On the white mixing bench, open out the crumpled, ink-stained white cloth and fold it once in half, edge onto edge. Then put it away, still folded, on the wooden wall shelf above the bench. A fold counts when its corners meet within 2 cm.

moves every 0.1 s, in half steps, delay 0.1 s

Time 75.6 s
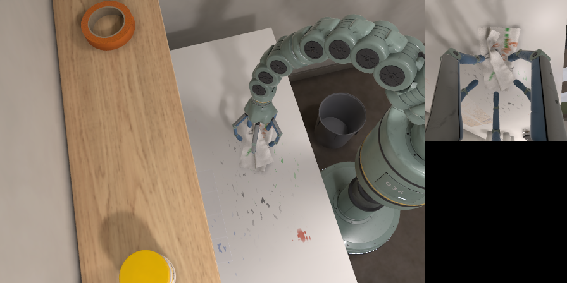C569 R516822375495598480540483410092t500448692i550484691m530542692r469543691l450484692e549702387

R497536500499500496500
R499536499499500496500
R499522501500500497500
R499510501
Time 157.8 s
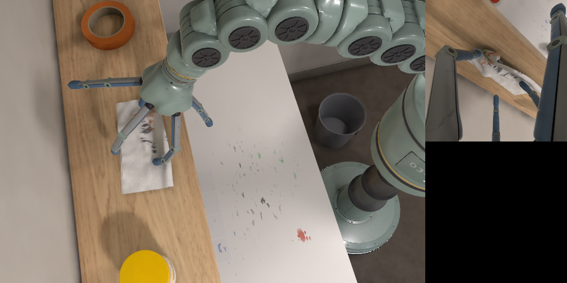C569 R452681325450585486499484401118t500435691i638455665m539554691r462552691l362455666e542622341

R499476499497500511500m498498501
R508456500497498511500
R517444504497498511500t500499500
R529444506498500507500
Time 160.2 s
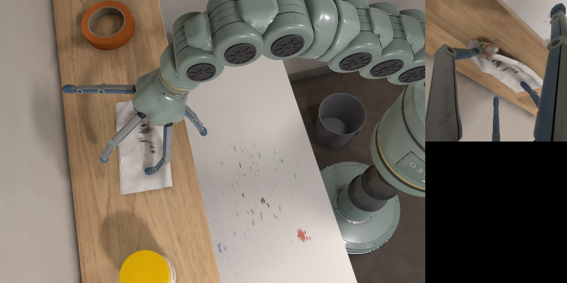C569 R449681321448585488495483402128t500429692i638455665m541557692r459557691l362455666e540626337

R501508518501510499500
R500508535501518499500m500501500
R502508547501524499500t500498500
R502506550501526499500m498497500
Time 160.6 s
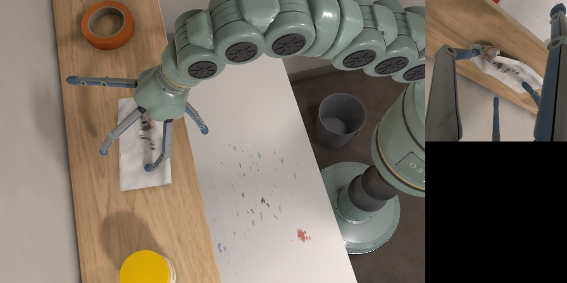C569 R449681327448585493485483403129t500432692i638455665m544560691r459557691l362455666e541624338

R502506547501526499500t500495499
R504506545501526499500m498497500
R505506544501526499500t500495499
R507506543500528497500t500497500
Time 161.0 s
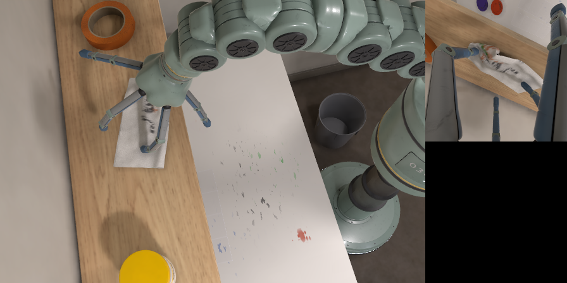C569 R450681337448585503467483407129t500429691i638455665m542558691r459557691l362455666e542623339

R508506541500528497500
R508506541500528497500t500497501m499498501
R514506542500528497500
R515506540500528497500
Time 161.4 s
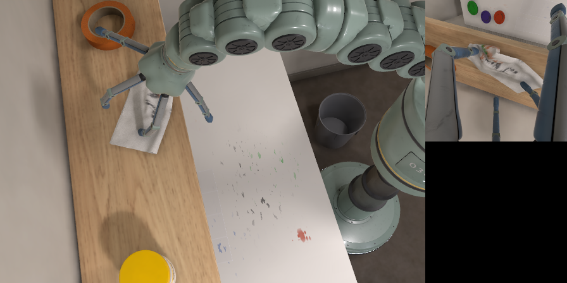C569 R452681346451586513450484415128t500429692i638455665m541556692r459557691l362455666e542623338

R517506536500526497500t500497500
R518506532500526497500
R523506531499526496500m500501500
R524506529499526496500t500499500
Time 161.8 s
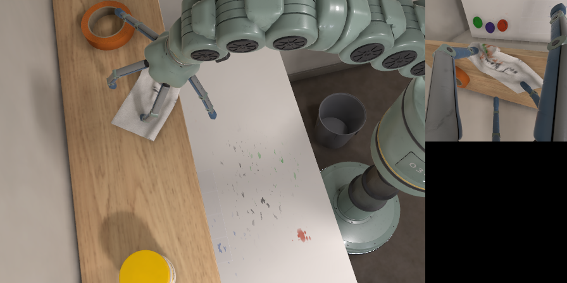C569 R457681353455587521435484426131t500426692i638455665m542558691r459557691l362455666e543622338

R526506525499524496500t500502500
R527504521499524496500
R529504520500524494500t500502500m498497501
R527504518500524494500m497496501
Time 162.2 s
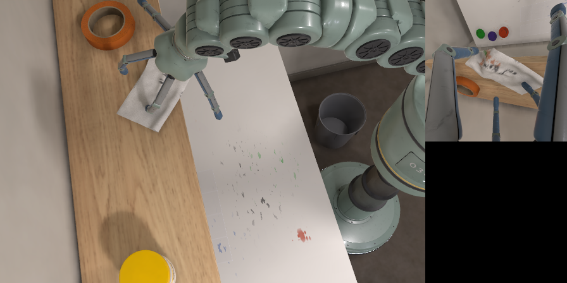C569 R462681357460588525424483437131t500428692i638455665m543560691r459557691l362455666e544620338

R529504514499522493500
R526504511500520494500m496495501
R518502508502514496500
Rm496495501
